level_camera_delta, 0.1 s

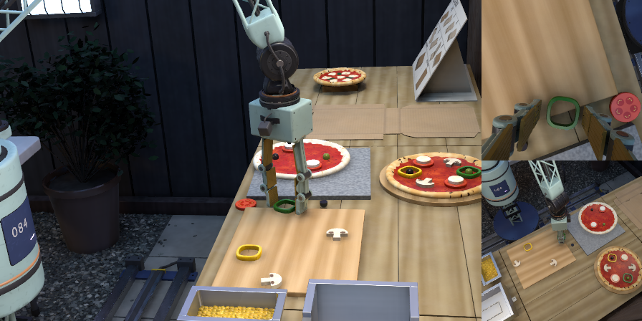R 45 744 1526, 0 100 0, -78 0 63, 70. Camera 780, -3 39 92, 100 8 0

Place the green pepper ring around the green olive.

R500500500500500500479
